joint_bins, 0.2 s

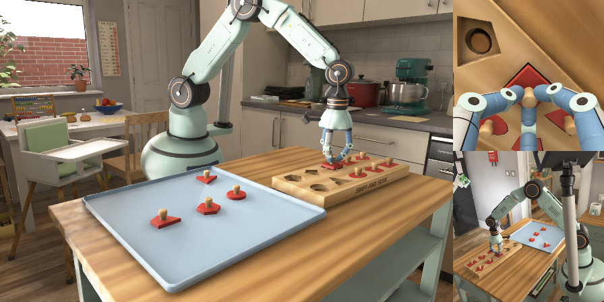R joints -22 30 95 -4 48 -77, 474 200 948, 0 0 -100, -20 98 0, 13, tips 0 -14 146, 13 7 146, -12 8 146. Torso joints 280. Base. Camera 1022 -637 1224, -76 59 -26, 61 79 0

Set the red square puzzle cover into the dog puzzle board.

128 128 129 128 127 128 1 128 128 128 128 128 128 128 128 128 128 128 128 128
